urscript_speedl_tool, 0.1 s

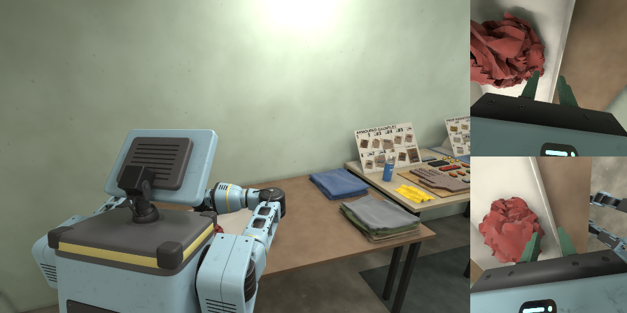R -197 733 816, 2 100 6, 22 6 -97, 36. L -316 732 1093, -1 100 -5, -22 4 97, 36. Base. Camera 906, -4 40 92, 100 9 0

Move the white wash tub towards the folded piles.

speedl(in_tool([-0.082, 0.012, 0.046, -0.03, -0.10, -0.25]), a=5) # right
rq_move(171) # right
speedl(in_tool([-0.015, 0.064, 0.050, 0.08, -0.07, -0.24]), a=5) # left
rq_move(172) # left
set_base([0.000, 0.000, 0.00])
